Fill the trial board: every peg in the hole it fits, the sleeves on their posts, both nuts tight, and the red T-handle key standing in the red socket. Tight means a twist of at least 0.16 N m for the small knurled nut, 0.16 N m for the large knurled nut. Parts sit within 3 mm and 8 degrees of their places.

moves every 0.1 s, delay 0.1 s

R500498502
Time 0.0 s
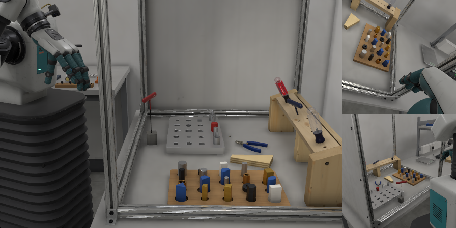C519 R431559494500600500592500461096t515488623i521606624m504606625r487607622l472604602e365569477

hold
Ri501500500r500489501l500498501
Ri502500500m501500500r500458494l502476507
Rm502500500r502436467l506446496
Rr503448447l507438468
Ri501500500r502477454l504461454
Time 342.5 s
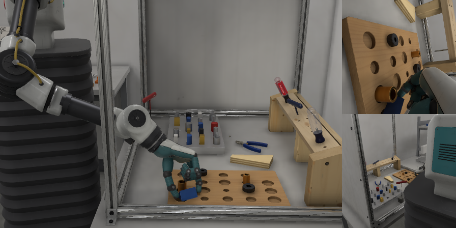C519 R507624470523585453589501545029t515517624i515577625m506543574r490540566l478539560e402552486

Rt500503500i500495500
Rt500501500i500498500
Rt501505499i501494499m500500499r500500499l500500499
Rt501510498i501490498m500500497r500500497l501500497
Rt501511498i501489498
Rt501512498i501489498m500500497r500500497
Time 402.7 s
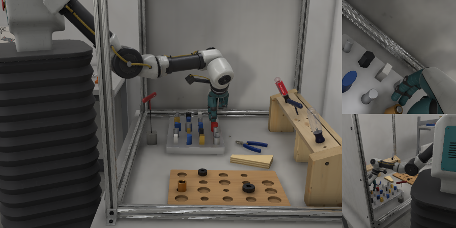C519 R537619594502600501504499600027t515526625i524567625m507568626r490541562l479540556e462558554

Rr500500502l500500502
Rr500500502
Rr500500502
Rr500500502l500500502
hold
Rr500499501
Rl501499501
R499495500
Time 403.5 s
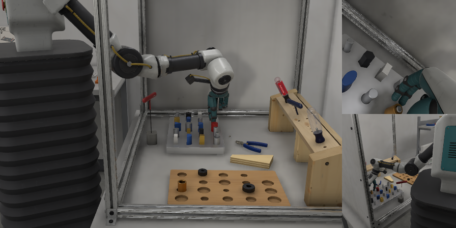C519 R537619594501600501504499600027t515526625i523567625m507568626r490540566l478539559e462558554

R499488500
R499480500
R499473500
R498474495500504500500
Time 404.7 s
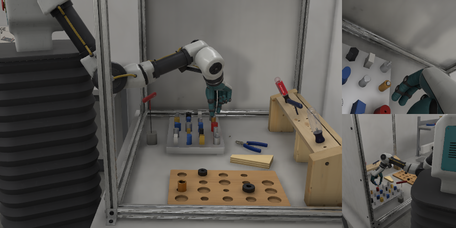C519 R536607575501600500545499589027t515526625i523567625m507568626r490540566l479539560e449568537

R497499473500518500500
R497499474500518500500
R497499474500518500500
R497499474500518500500
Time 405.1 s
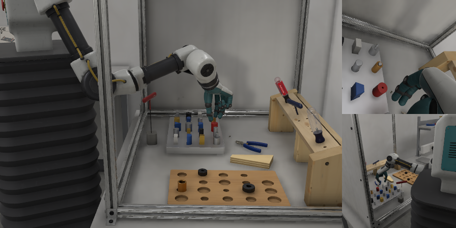C519 R535608563501600500567499574027t515526625i523567625m507568626r490540566l479539560e443570528

R496499474500518500500
R497499474499517500500
R497500474499517500500
R497500473500518500500
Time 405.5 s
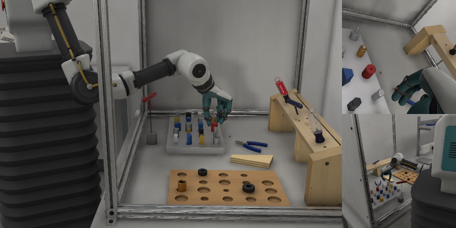C519 R533608552501600500584499554027t515526625i523567625m507568626r490540566l479539560e437571520

R497500473500518500500
R498499473500518500500
R498499474499518500500
R497499475499517500500
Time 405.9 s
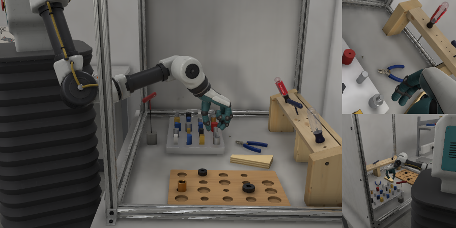C519 R532608540501600500595499530027t515526625i523567625m507568626r490540566l479539560e432570513

R497499475500517500500
R497500477500516500500
R496500481500514501500
R495500483499512501500
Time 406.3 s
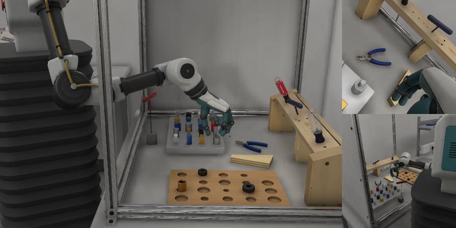C519 R531609530500600501600500508027t515526625i523567625m507568626r490540566l479539560e430568507

R494499484499512500500
R492500483499513500500
R491500482500515500500
R489501481500516500500
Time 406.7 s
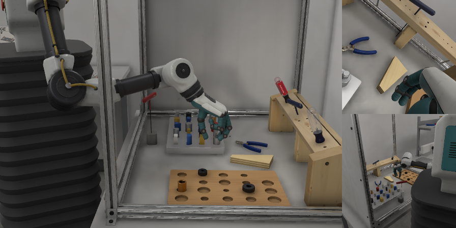C519 R528609523500600500599500488027t515526625i523567625m507568626r490540566l479539560e426567504

R488500479500517500500
R488500478499518500500
R489500478499518500500
R489501479500518500500
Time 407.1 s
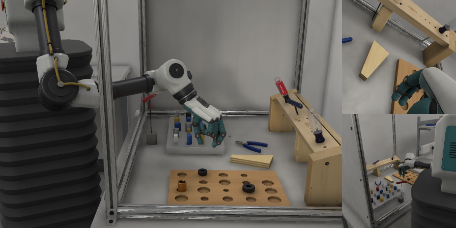C519 R523610514500600500593500463027t515526625i523567625m507568626r490540566l479539560e423565499

R488501478500518500500
R488500478500518500500
R488500478499518500500
R488500478499518500500
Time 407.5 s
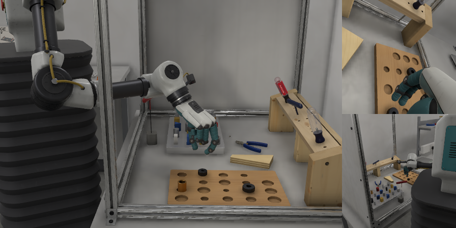C519 R518610504501600500580500440027t515526625i523567625m507568626r490540566l479539560e420563494

R488501478500518501500
R488500478500517501500
R488500478500518500500
R488500478499518500500
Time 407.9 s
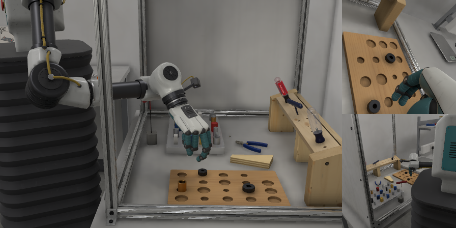C519 R513611494500600500562500421027t515526625i523567625m507568626r490540566l479539560e420559489

R489501479499518501500
R489501479500518501500
R489501479500517500500
R489500481500516500500
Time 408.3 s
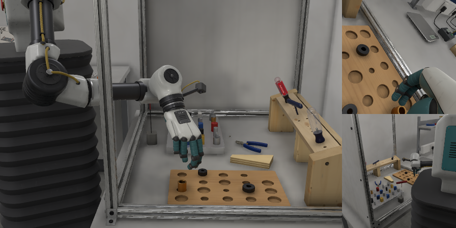C519 R508612485500600500539500408027t515526625i523567625m507568626r490540566l479539560e420556485

R491500484500514500500
R493500487499511501500
R494499491499508501500
R497498496500505500500
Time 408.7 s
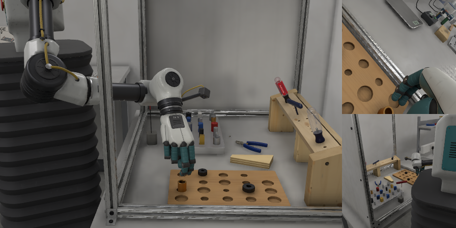C519 R505613479500600500523500403027t515526625i523567625m507568626r490540566l479539560e421553482

R498498499
hold
hold
hold
R501505500t500495500i500505500m500505500
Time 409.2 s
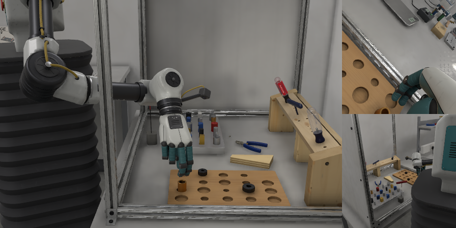C519 R504612478500600500522500402027t515526625i523567625m507568626r490540566l479539560e421552482

R502511500500499500500
R501514500
R501513501
R500512501499500500500
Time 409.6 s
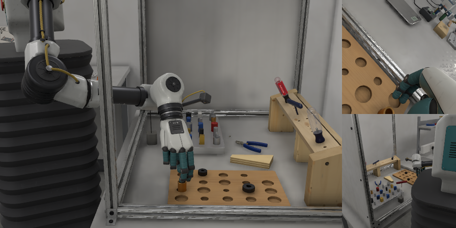C519 R505617478500600500522500403036t515521625i524572625m507573626r490540566l479539560e420556486

R500510502
R499509501
R500508501
R500505501
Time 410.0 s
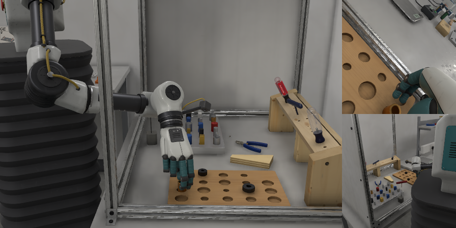C519 R505622478500600500522500403036t515521625i524572625m507573626r490540566l479539560e420559489

R500501501
hold
hold
Rt500507500i500495500m500494500
hold
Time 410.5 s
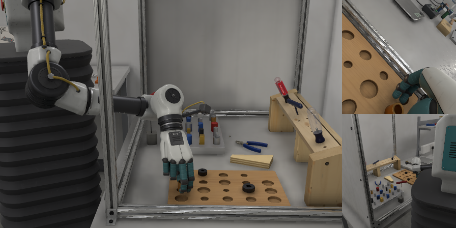C519 R505623478500600500522500403035t515522625i524571625m507572626r490540566l479539560e420560490

Rt500507500m500494500
Rt500506500i500495500m500494500
Rt500505500i500495500m500494500
Rt499500500i500495500m500494500
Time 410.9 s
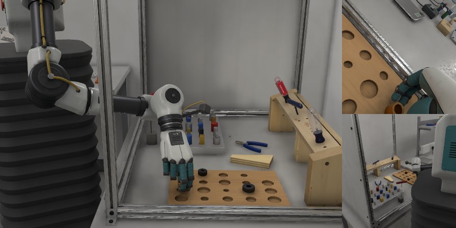C519 R505623478500600500522500403020t515529625i524564625m507563626r490540566l479539560e420560490

Rt500499499i500495500m500494499
Ri500495500m500499499
Ri500495500
Ri500495500
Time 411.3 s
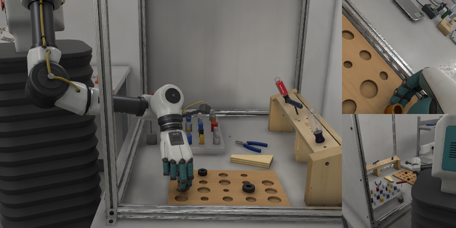C519 R505623478500600500522500403019t515527624i524559626m507561625r490540566l479539560e420560490

Rt500505499i500498499m499497499
Rt501511497i499497498m499494498r500501498l500501498
Rt501517496i499495497m499492497r500500497l501500497
R500497501t501513497i499495498m500494498
